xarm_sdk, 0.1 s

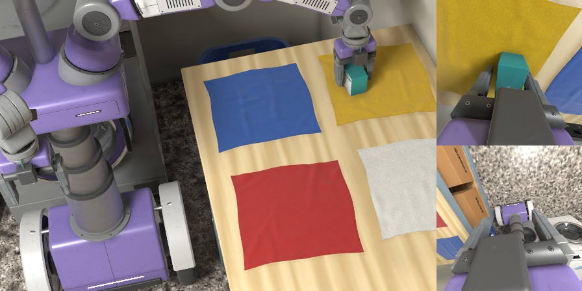R 485 3 1109, 0 0 -100, 0 -100 0, 94. L 141 771 908, 0 0 -100, 6 -100 0, 69. Camera 1455 299 2232, -66 5 -75, 18 98 -10
right.set_servo_cartesian([484.5, 3.4, 1109.0, 180.0, 0.0, 0.0])
right.set_gripper_position(850)
left.set_servo_cartesian([141.0, 770.6, 907.6, -179.9, -0.2, 3.3])
left.set_gripper_position(619)

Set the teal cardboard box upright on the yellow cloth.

right.set_servo_cartesian([484.5, 3.4, 1109.1, 180.0, 0.0, 0.0])
left.set_servo_cartesian([141.1, 770.9, 907.9, -179.9, -0.2, 3.3])
left.set_gripper_position(694)
